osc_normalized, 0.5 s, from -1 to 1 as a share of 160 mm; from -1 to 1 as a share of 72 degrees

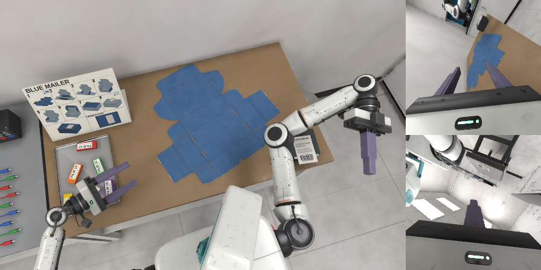R 145 -468 398, -90 43 -6, -40 -86 -31, 0. L 412 201 163, 30 -93 -21, -53 2 -85, 80. Base. Camera 97 40 1181, 35 -12 -93, -31 -95 1

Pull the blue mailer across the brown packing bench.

[0.337, 0.348, 0.503, 0.016, 0.143, -0.170, 1.00, 0.156, -0.343, -0.027, -0.210, 0.159, 0.046, -0.26, 0.000, 0.000, 0.000]
